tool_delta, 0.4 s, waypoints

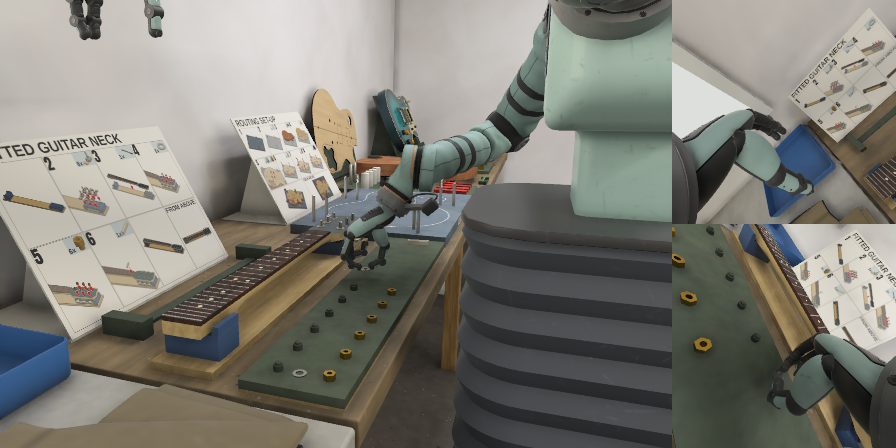R 48 314 944, 0 100 0, -99 0 -14, 5, tips 15 25 91, 15 49 92, 5 37 55. L -227 -60 631, 0 100 0, 94 0 -34, 70, tips 12 2 105, 18 -80 105, 3 -81 105. Base. Camera 329, 0 24 97, 100 0 0

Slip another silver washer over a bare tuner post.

R358449454500500500495t501506498i501495498m500500500 L500500500t500500500i500500500m500500500 B500500500
